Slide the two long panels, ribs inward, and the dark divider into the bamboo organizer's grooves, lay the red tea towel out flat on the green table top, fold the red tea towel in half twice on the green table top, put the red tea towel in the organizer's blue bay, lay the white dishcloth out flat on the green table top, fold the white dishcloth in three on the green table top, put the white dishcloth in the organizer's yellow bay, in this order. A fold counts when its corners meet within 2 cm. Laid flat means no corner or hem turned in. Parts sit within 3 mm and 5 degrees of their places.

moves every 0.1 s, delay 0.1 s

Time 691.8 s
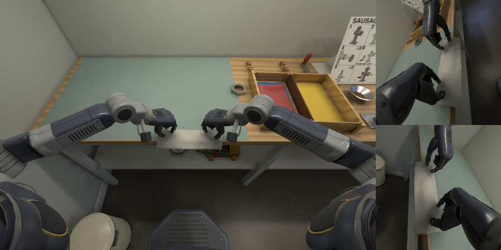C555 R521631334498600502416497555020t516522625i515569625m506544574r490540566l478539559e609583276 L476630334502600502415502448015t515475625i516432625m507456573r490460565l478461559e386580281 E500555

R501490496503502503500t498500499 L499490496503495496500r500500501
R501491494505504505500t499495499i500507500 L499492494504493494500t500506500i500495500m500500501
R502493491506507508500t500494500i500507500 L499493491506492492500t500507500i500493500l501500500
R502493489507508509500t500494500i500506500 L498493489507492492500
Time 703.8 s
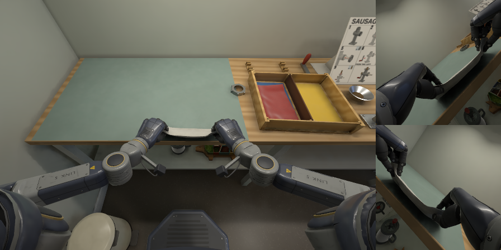C555 R523625333476582553468442575000t515534624i517548624m506545563r490543556l478542551e616585259 L475624333522584550466555423000t515462625i517449626m506455563r490457556l478459551e380586265 E500555

R500486511494503498500 L501487511491496502500
R500487514492504501500 L499487514490495499500
R499487518490505504500 L498487517490495496500
R499487519490505505500 L498486519490495495500
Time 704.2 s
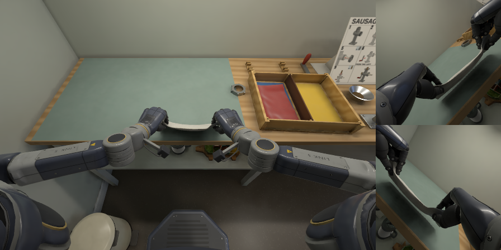C555 R522619339479587544472451583000t515534624i517548624m506545563r490543556l478542551e615575271 L475619338519590539471543414000t515462625i517449626m506455563r490457556l478459551e382576276 E500555

R498486519490505505500 L497486519490495495500
R497486519490505505500e493470525 L497486519490494495500
R497487519489505505500 L498486519489494495500
R498487519489505505500 L497486519489495494500e505473514
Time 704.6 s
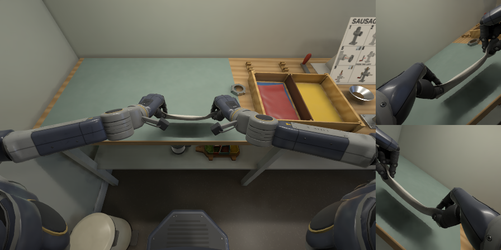C555 R521614347475591532482463591000t515534624i517548624m506545563r490543556l478542551e612563282 L474613347523594526481530407000t515462626i517449626m506455563r490457556l478459551e383566284 E500555

R497487518490505505500 L495487519490496495500i507534480
R492487514493505504500 L492488519493498496500
R488489510496506502500 L489489519496501498500
R484491506498507501500 L485490518498504499500
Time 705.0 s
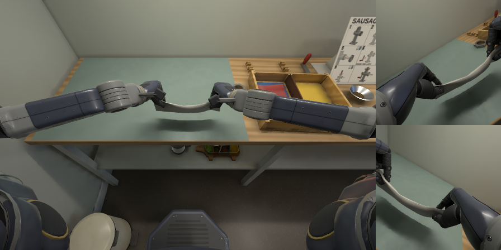C555 R519608354471593522491475596000t515534624i517547624m506545563r490543556l478542551e607555289 L472608355528595514487518403000t514462626i517449626m506455563r490457556l478459551e384556286 E500555

R481492504499507500500e481499522 L483492518499506500500
R480493503500507500500 L483493518499506500500e499482498
R480492502500507500500 L482493519500506500500
R480492502500507500500 L482492519500507500500
